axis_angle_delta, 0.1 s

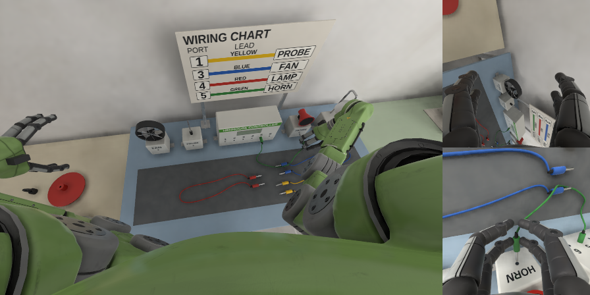R 414 -474 48, 0 34 -94, 1 94 34, 5, tips 19 -11 147, 18 11 146, -18 12 147, -18 -12 147. L 396 438 349, 70 -11 -71, 69 -15 71, 126, tips 18 74 147, 18 -74 147, -18 -74 147, -18 74 147. Base. Head -9 63. Camera 95 -10 777, 45 -7 -89, -15 -99 0

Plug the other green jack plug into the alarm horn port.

right position: 0.0 0.0 0.0; gripper: 0.6; thumb: 0.0 0.0 0.0; index: 0.0 0.1 0.0; middle: 0.0 -1.7 -0.8; ring: 0.0 1.7 -0.8
left position: 0.0 0.0 0.0; rotation: -0.89 0.37 -0.28 0.1
base: 0.0 0.0 0.0
